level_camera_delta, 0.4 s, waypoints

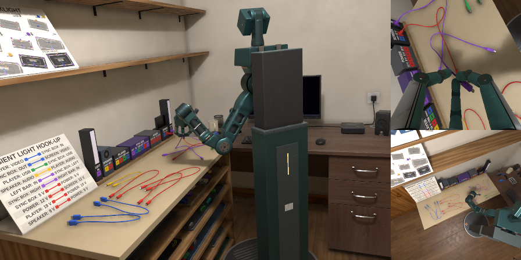R -106 453 1712, -7 85 52, 9 52 -85, 9, tips 0 -19 152, 8 4 149, -9 5 149. Base. Camera 1426, -2 25 97, 100 9 0

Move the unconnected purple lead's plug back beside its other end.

R523584467492502498491t500499501i492496495m507495496
